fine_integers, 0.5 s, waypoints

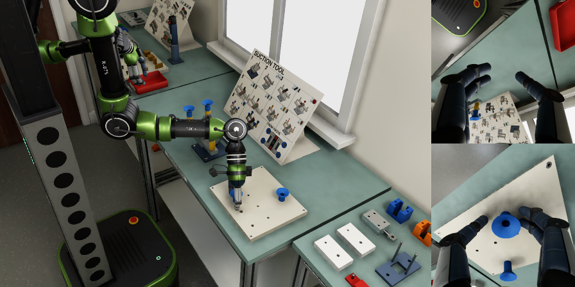R 324 -471 35, 0 -1 -100, 50 86 -1, 52, tips 0 -35 145, 12 34 147, -12 34 147. L 318 164 188, 26 -6 -96, 68 72 14, 42, tips 0 30 145, 12 -29 146, -12 -29 146. Base. Camera -213 -1152 970, 43 64 -63, 83 -56 -1
32372,-47093,3526,-8183,-30314,156,5169,0,-3478,14533,1151,3398,14671,-1152,3403,14652,31832,16432,18764,10943,26632,674,4160,0,3009,14544,1151,-2862,14639,-1151,-2861,14635,0,0,0

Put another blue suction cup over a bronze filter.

32371,-47117,3493,-8190,-30317,178,1592,0,-1490,14543,1151,1455,14678,-1152,1455,14660,31849,16415,18766,10943,26633,674,4204,0,2983,14539,1151,-2807,14633,-1151,-2805,14629,2,-1,-2
